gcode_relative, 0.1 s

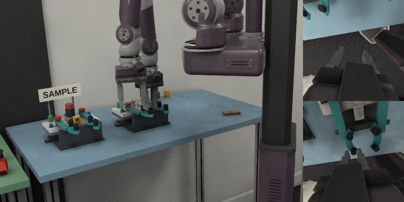R 312 -10 113, 1 1 -100, -65 -76 -1, 26. L 300 182 180, 1 0 -100, -87 -50 -1, 60. Base. Camera -185 1296 527, 34 -90 -27, -94 -34 -5

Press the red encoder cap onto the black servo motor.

T1 G91 G1 X11.1 Y-19.2 Z7.0 A0.0 B0.0 C0.0 S39.6
T2 G91 G1 X-0.1 Y0.4 Z0.0
